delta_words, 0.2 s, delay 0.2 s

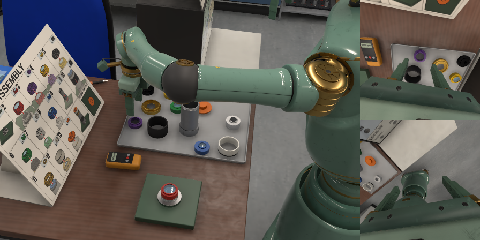R 333 769 1370, 0 100 0, 54 0 84, 110. L -103 949 1105, 0 100 1, 28 0 96, 58. Base. Camera 1032, 2 67 74, 100 -3 0

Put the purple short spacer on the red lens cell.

R right 0 L right 1 down 27 away 1 B500500500
